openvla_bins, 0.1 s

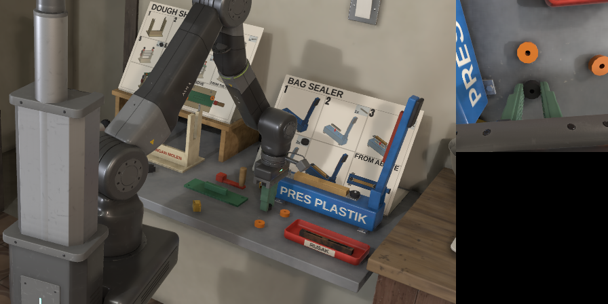R 104 136 1814, -10 91 41, -51 30 -80, 23. Base. Camera 866, 10 -91 -40

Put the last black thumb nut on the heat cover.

129 121 125 128 128 128 29 128 128 128
